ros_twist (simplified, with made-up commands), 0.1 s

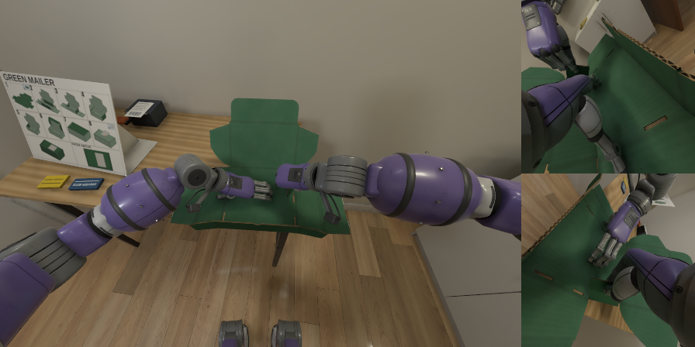R 462 -93 866, 47 -21 -86, 29 95 -7, 0, tips 13 44 122, 16 54 126, 7 45 63, -10 43 56. L 452 53 797, 26 -2 -97, 1 100 -2, 96, tips 14 36 105, 21 -130 107, 4 -130 108, -13 -131 104. Base. Head 0 52. Camera 160 0 1306, 62 0 -79, 0 -100 0

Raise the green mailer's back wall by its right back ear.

right_twist: {linear: {x: -0.027, y: 0.022, z: -0.031}, angular: {x: 0.13, y: -0.32, z: -0.42}}
right_gripper: {position: 0.000}
right_thumb: {thumb_x: 0.000, thumb_y: 0.000, thumb_z: 0.000}
right_index: {index_x: 0.000, index_y: 0.000, index_z: 0.000}
right_middle: {middle_x: 0.000, middle_y: 0.000, middle_z: 0.000}
right_ring: {ring_x: 0.000, ring_y: 0.000, ring_z: 0.000}
left_twist: {linear: {x: 0.000, y: 0.000, z: 0.000}, angular: {x: 0.00, y: 0.00, z: 0.00}}
left_gripper: {position: 0.096}
left_thumb: {thumb_x: 0.000, thumb_y: 0.000, thumb_z: 0.000}
left_index: {index_x: 0.000, index_y: 0.000, index_z: 0.000}
left_middle: {middle_x: 0.000, middle_y: 0.000, middle_z: 0.000}
left_ring: {ring_x: 0.000, ring_y: 0.000, ring_z: 0.000}
cmd_vel: {linear: {x: 0.000, y: 0.000}, angular: {z: 0.00}}
head: {pan: 0.00, tilt: 0.00}
